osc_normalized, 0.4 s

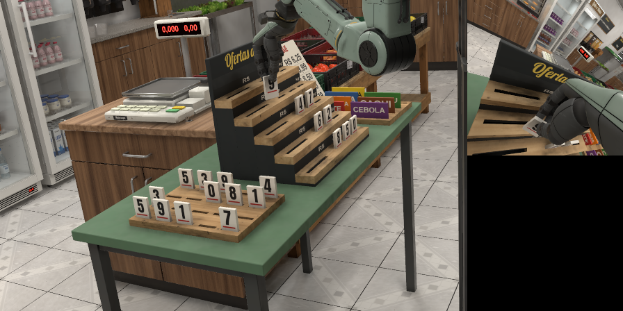R 419 -304 1050, 3 0 -100, 72 -70 2, 3, tips 19 43 149, 31 65 150, 8 66 150, -13 52 67. Base. Camera 19 1319 1391, 30 -90 -32, -95 -27 -13

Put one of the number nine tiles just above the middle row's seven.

[-0.062, -0.510, -0.031, -0.007, 0.000, 0.317, 1.00, 0.000, 0.000, 0.000, 0.000, 0.000, 0.000, 0.000, 0.000, 0.000, 0.000, 0.000, 0.000, 0.000, 0.000, 0.000]
